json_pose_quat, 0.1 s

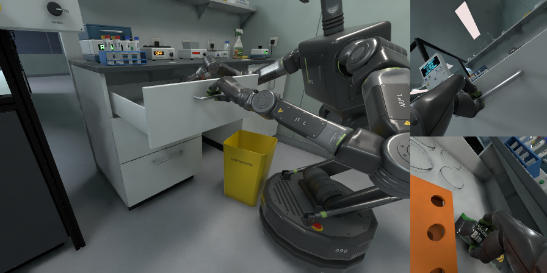R 702 -256 706, 17 -21 -96, 98 14 15, 44, tips 16 19 124, 21 78 125, 4 78 125, -13 76 122, -27 76 109. L 538 108 795, 58 -62 -53, -37 38 -85, 0, tips 15 -39 124, 21 -51 126, 5 -49 123, -13 -49 122, -28 -55 109. Camera 545 807 950, 4 -91 -42, -100 -5 1
{"right": {"position": [0.702, -0.256, 0.706], "rotation": [0.136, 0.657, 0.742, -0.022], "gripper": 0.044, "thumb": [0.016, 0.019, 0.124], "index": [0.021, 0.078, 0.125], "middle": [0.004, 0.078, 0.125], "ring": [-0.013, 0.076, 0.122], "little": [-0.027, 0.076, 0.109]}, "left": {"position": [0.538, 0.108, 0.795], "rotation": [0.176, -0.329, 0.811, -0.451], "gripper": 0.000, "thumb": [0.015, -0.039, 0.124], "index": [0.021, -0.051, 0.126], "middle": [0.005, -0.049, 0.123], "ring": [-0.013, -0.049, 0.122], "little": [-0.028, -0.055, 0.109]}}

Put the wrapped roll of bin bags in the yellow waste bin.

{"right": {"position": [0.701, -0.256, 0.707], "rotation": [0.136, 0.657, 0.741, -0.022], "gripper": 0.029, "thumb": [0.017, 0.051, 0.115], "index": [0.020, 0.059, 0.121], "middle": [0.004, 0.065, 0.122], "ring": [-0.012, 0.071, 0.121], "little": [-0.027, 0.073, 0.109]}, "left": {"position": [0.539, 0.110, 0.797], "rotation": [0.176, -0.331, 0.810, -0.451], "thumb": [0.021, -0.080, 0.100], "index": [0.018, -0.027, 0.114], "middle": [0.005, -0.043, 0.120], "ring": [-0.011, -0.042, 0.119], "little": [-0.027, -0.052, 0.109]}}
